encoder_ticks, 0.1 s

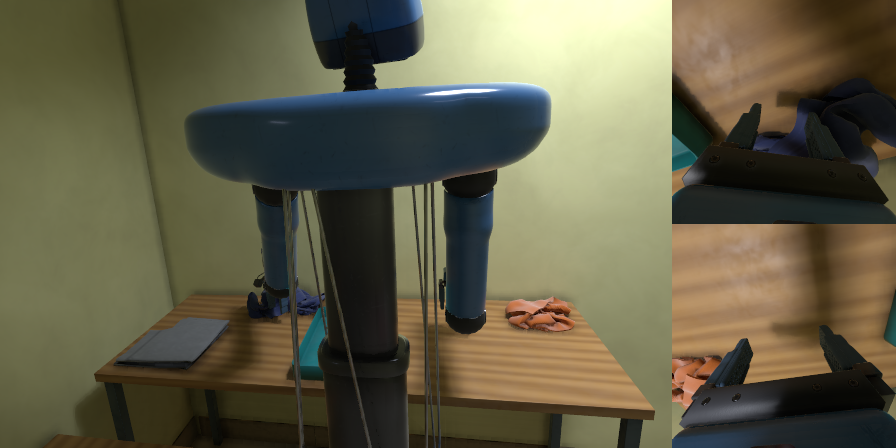R joints 2 4 111 0 -115 -2, 444 -231 122, 0 0 -100, 0 100 0, 94. L joints 24 23 73 0 -96 -58, 531 421 56, 0 0 -100, 55 84 0, 62. Torso joints 720. Base. Camera -842 -113 746, 95 20 -25, 19 -98 -7
2074,2092,3314,2048,739,2021,94,2326,2308,2877,2046,960,1392,62,720,0,0,2048

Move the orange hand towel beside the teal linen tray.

2074,2091,3313,2048,740,2022,94,2333,2331,2804,2047,1013,1384,62,720,0,0,2048
